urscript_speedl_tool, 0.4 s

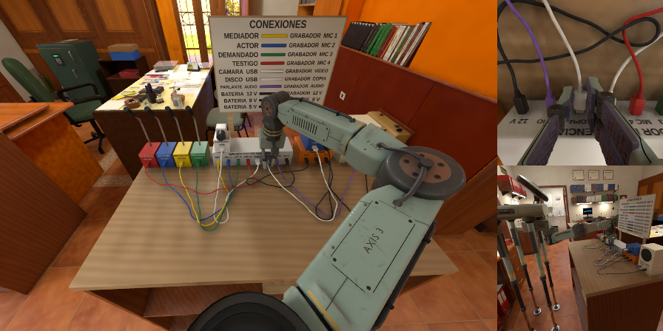R 78 457 543, -1 99 12, -100 -1 -5, 16. Base. Head 0 41. Camera 504, 0 66 75, 100 0 0

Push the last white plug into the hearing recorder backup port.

speedl(in_tool([-0.008, 0.001, 0.001, 0.00, -0.02, -0.02]), a=5)
rq_move(236)
set_base([0.000, 0.000, 0.000])
set_head([0.00, 0.00])
